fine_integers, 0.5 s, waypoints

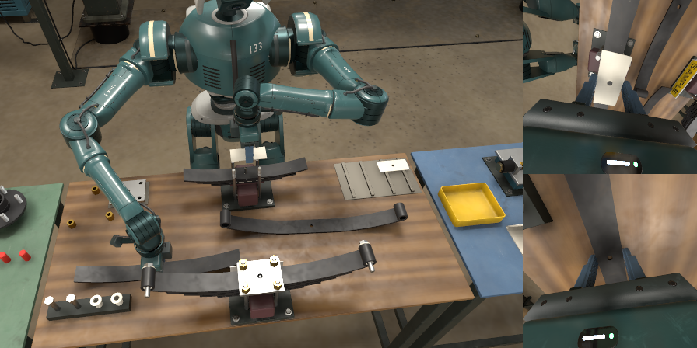R 556 -249 12, 0 0 -100, -100 0 0, 45. L 320 17 191, 0 0 -100, 100 0 0, 44. Base. Camera 1069 -47 1004, -63 9 -77, 12 99 1
55576,-24908,1216,-22180,22223,47,4491,31994,1669,19063,-22187,-22229,-6,4425,0,0,0

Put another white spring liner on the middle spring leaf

55600,-24925,1205,-22181,22214,38,3487,32009,875,17008,-22234,-22272,56,3464,-13,-10,0
